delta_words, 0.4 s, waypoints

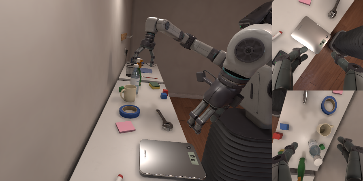R 60 200 1006, -18 97 -16, -89 -23 -39, 107, tips 0 -63 146, 12 62 147, -12 62 147. L 215 239 395, -7 95 30, 85 -10 51, 63, tips 0 46 146, 12 -35 147, -12 -35 147. Camera 446, 3 37 93, 100 -8 0

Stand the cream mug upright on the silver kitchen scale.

R left 20 down 43 near 12 tipnear 10 cw 26 tipright 1 open 3t500499499i500502499m500502499 L right 29 down 35 near 52 tipaway 4 cw 17 tipleft 7 close 33t500483500i500520500m500520500
